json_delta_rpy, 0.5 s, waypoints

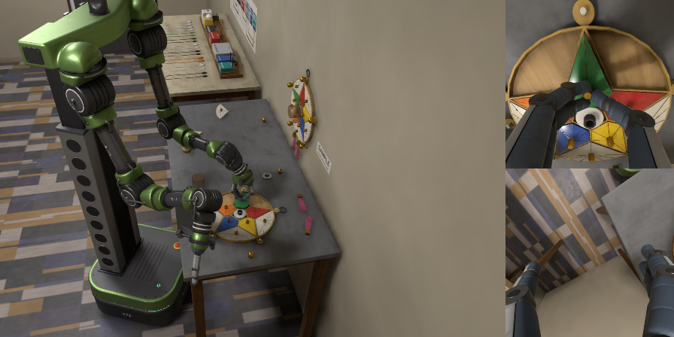R 520 -451 972, 0 0 -100, 0 100 0, 126, tips 0 -75 146, 12 74 147, -12 74 147. L 544 4 855, 0 0 -100, 100 0 0, 0, tips 0 10 144, 12 -8 146, -12 -6 145. Base. Camera 839 -1263 2110, -15 75 -64, 97 23 4

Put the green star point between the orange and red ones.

{"right": {"position": {"x": 0.0, "y": 0.5, "z": 0.2}, "rotation": {"roll": 0.2, "pitch": -0.5, "yaw": -0.1}, "thumb": {"thumb_x": 0.0, "thumb_y": 0.1, "thumb_z": 0.0}, "index": {"index_x": 0.0, "index_y": -0.1, "index_z": 0.0}, "middle": {"middle_x": 0.0, "middle_y": -0.1, "middle_z": 0.0}}, "left": {"position": {"x": -1.5, "y": 2.2, "z": -7.1}, "rotation": {"roll": 0.0, "pitch": 0.0, "yaw": -0.5}, "thumb": {"thumb_x": 0.0, "thumb_y": -13.3, "thumb_z": -6.5}, "index": {"index_x": 0.0, "index_y": 12.2, "index_z": -5.2}, "middle": {"middle_x": 0.0, "middle_y": 9.0, "middle_z": -4.1}}, "base": {"forward": -0.1, "left": -0.3, "turn_left": 0.0}}
